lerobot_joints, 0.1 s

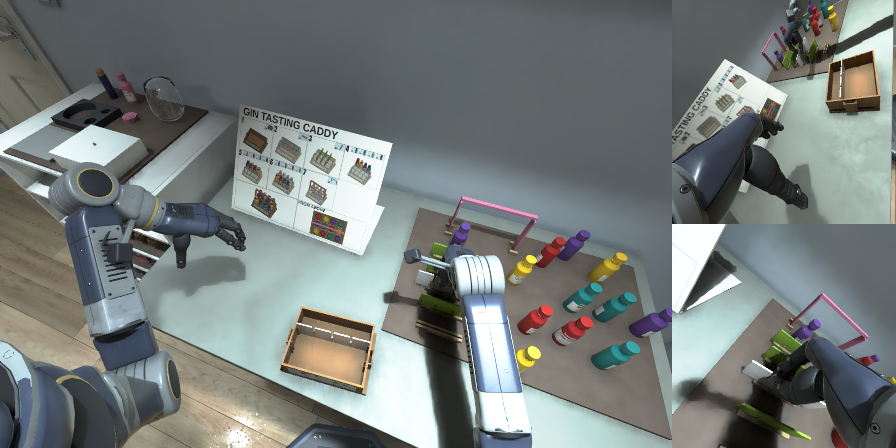R joints 3 7 -9 99 -12 -71 22, 494 -193 68, 0 1 -100, 97 -26 0, 0, tips 15 39 124, 25 52 126, 7 53 125, -10 40 61, -21 40 55. L joints 43 29 -13 97 50 -115 -65, 428 300 183, 0 0 -100, -50 87 0, 96, tips 15 12 123, 21 -106 124, 4 -106 125, -13 -107 122, -28 -104 102. Torso joints 635. Base. Camera 109 10 710, 63 8 -78, 12 -99 0
{"right_j1.pos": 2.5, "right_j2.pos": 6.9, "right_j3.pos": -9.1, "right_j4.pos": 98.9, "right_j5.pos": -12.3, "right_j6.pos": -70.9, "right_j7.pos": 22.5, "right_grip.pos": 0, "right_thumb_x.pos": 15.3, "right_thumb_y.pos": 39.4, "right_thumb_z.pos": 124.4, "right_index_x.pos": 24.6, "right_index_y.pos": 51.9, "right_index_z.pos": 126.1, "right_middle_x.pos": 6.7, "right_middle_y.pos": 52.9, "right_middle_z.pos": 124.6, "right_ring_x.pos": -10.0, "right_ring_y.pos": 40.2, "right_ring_z.pos": 61.1, "right_little_x.pos": -21.0, "right_little_y.pos": 39.6, "right_little_z.pos": 55.1, "left_j1.pos": 43.1, "left_j2.pos": 29.1, "left_j3.pos": -13.4, "left_j4.pos": 96.6, "left_j5.pos": 49.6, "left_j6.pos": -115.4, "left_j7.pos": -65.2, "left_grip.pos": 100, "left_thumb_x.pos": 15.0, "left_thumb_y.pos": 12.0, "left_thumb_z.pos": 123.1, "left_index_x.pos": 21.1, "left_index_y.pos": -105.7, "left_index_z.pos": 124.2, "left_middle_x.pos": 4.0, "left_middle_y.pos": -106.2, "left_middle_z.pos": 125.3, "left_ring_x.pos": -12.6, "left_ring_y.pos": -106.9, "left_ring_z.pos": 121.5, "left_little_x.pos": -28.2, "left_little_y.pos": -104.4, "left_little_z.pos": 102.2, "t1.pos": 634.6, "forward.pos": 0.0, "left.pos": 0.0, "turn_left.pos": 0.0}

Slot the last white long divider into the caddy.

{"right_j1.pos": 2.3, "right_j2.pos": 9.0, "right_j3.pos": -9.1, "right_j4.pos": 102.6, "right_j5.pos": -11.7, "right_j6.pos": -76.7, "right_j7.pos": 21.3, "right_grip.pos": 0, "right_thumb_x.pos": 16.3, "right_thumb_y.pos": 51.2, "right_thumb_z.pos": 120.2, "right_index_x.pos": 22.2, "right_index_y.pos": 43.8, "right_index_z.pos": 123.1, "right_middle_x.pos": 6.3, "right_middle_y.pos": 48.9, "right_middle_z.pos": 122.8, "right_ring_x.pos": -10.0, "right_ring_y.pos": 40.3, "right_ring_z.pos": 58.9, "right_little_x.pos": -20.8, "right_little_y.pos": 39.8, "right_little_z.pos": 54.3, "left_j1.pos": 43.1, "left_j2.pos": 29.1, "left_j3.pos": -13.4, "left_j4.pos": 96.6, "left_j5.pos": 49.6, "left_j6.pos": -115.4, "left_j7.pos": -65.2, "left_grip.pos": 100, "left_thumb_x.pos": 15.0, "left_thumb_y.pos": 12.0, "left_thumb_z.pos": 123.1, "left_index_x.pos": 21.1, "left_index_y.pos": -105.7, "left_index_z.pos": 124.2, "left_middle_x.pos": 4.0, "left_middle_y.pos": -106.2, "left_middle_z.pos": 125.3, "left_ring_x.pos": -12.6, "left_ring_y.pos": -106.9, "left_ring_z.pos": 121.5, "left_little_x.pos": -28.2, "left_little_y.pos": -104.4, "left_little_z.pos": 102.2, "t1.pos": 634.7, "forward.pos": -0.1, "left.pos": 0.1, "turn_left.pos": 0.0}
